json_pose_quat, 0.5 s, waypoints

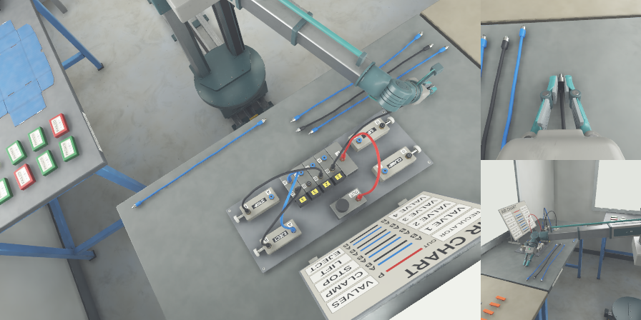R 893 409 19, 0 77 -63, 100 0 0, 12. Base. Camera 1158 -244 1066, -36 1 -93, 51 84 -19
{"arm": {"position": [0.893, 0.409, 0.019], "rotation": [0.303, -0.639, -0.639, -0.303], "gripper": 0.012}, "base": [0.000, 0.000, 0.000]}

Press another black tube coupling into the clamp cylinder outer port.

{"arm": {"position": [0.904, 0.388, 0.054], "rotation": [0.238, -0.604, -0.708, -0.276], "gripper": 0.006}}
